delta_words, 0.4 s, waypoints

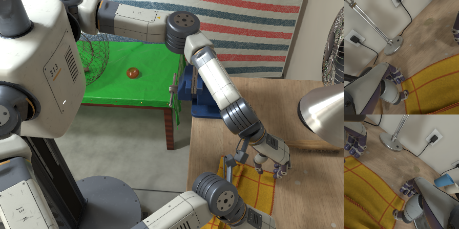R 163 799 306, -2 100 1, 97 2 -25, 52, tips 15 13 124, 21 80 125, 4 80 125, -13 81 121, -27 83 109. L 239 810 490, 0 100 0, -97 0 25, 26, tips 15 -26 124, 21 -68 125, 4 -68 125, -12 -68 121, -28 -70 109. Base. Camera 1252, -3 75 66, 100 4 0

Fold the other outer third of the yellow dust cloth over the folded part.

R right 13 down 6 near 5 tipaway 0t500500500i500500499m500500500r500500500l500500500 L right 0 open 1t500500500i500499500m500499500r500500500l500500500
